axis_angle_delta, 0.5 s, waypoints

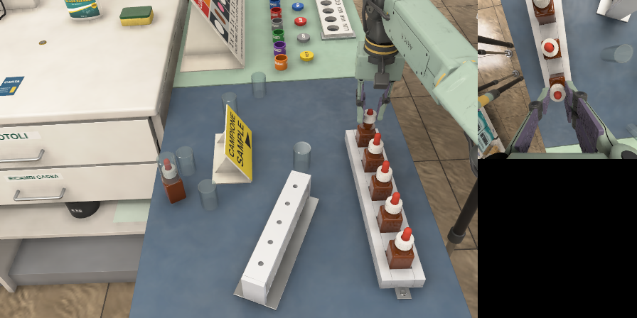R 464 -72 113, 0 0 -100, 98 -19 0, 25. Base. Camera 697 639 715, 5 -70 -71, -100 1 -8

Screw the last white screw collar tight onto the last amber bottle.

position: 0.0 0.0 -0.7; rotation: 0.10 -0.19 -0.98 0.7; gripper: 2.3
base: 0.0 0.0 0.0
